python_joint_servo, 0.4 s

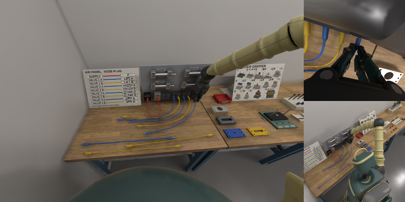R joints 139 24 15 106 -46 -39 21, 750 -274 87, 10 2 -99, 17 -98 0, 12. Torso joints 556. Head 6 43. Camera 131 7 610, 73 7 -68, 10 -100 0
arm.servo_j([2.432, 0.426, 0.260, 1.852, -0.797, -0.674, 0.375])
arm.gripper.move(0.012)
torso.move(0.556)
head.move(0.099, 0.751)

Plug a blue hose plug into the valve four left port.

arm.servo_j([2.427, 0.423, 0.263, 1.845, -0.800, -0.665, 0.374])
arm.gripper.move(0.000)
head.move(0.096, 0.749)
